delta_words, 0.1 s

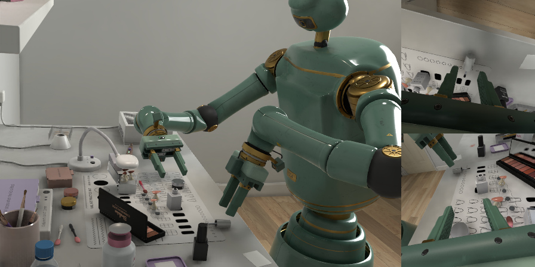R -29 445 1124, 43 42 -80, -88 0 -48, 54. L 110 448 947, -34 93 -11, 29 0 -96, 36. Camera 1243, 3 28 96, 99 -10 0

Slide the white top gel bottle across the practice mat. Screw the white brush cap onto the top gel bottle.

R right 7 up 4 near 29 tipaway 8 cw 1 tipleft 4 L left 1 down 14 near 1 tipaway 0 close 2
